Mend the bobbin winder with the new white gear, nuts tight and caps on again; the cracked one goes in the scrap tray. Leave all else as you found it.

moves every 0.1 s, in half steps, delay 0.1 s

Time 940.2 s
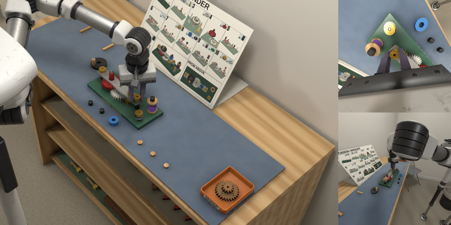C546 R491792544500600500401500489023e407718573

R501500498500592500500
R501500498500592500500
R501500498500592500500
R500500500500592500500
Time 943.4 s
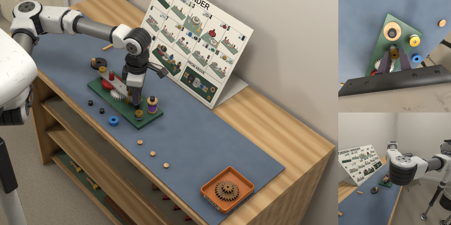C546 R491792544500600500485500401023e407741576

hold
R500500500500500500515
R501500498500500500510
hold
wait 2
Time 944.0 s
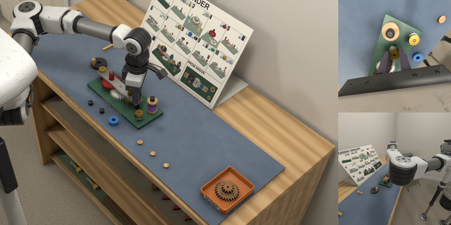C546 R491792544500600500481500402023e408741576

hold
R500498503
R502488501
R502478501
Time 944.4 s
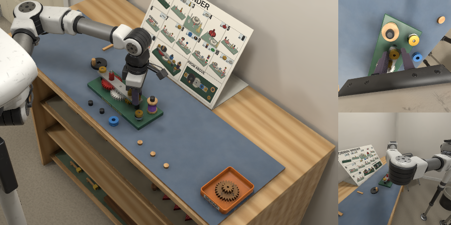C546 R492792544500600500481500402033e408741576

R502474501500496500500
R502476501500490500500
R502482501500478500500
R500490500500466500500
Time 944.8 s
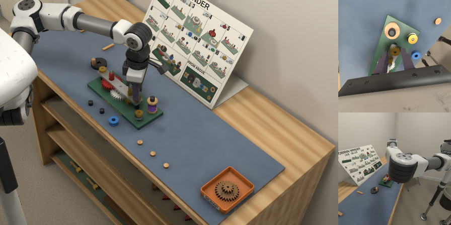C546 R492787544500600500485500401033e408738576

R498496499500452500500
R498500499500438500500
R498500499500424500500
R498500499500414500500e497494500
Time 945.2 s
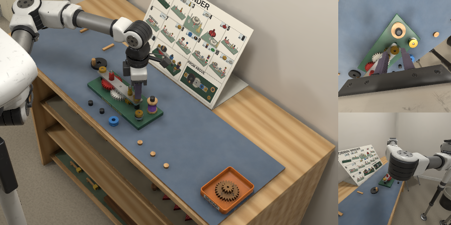C546 R492786544500600500519500402033e408736576

R500502500500404500500
R500502500500396500500
R500500500500394500500
R498498499500392500500
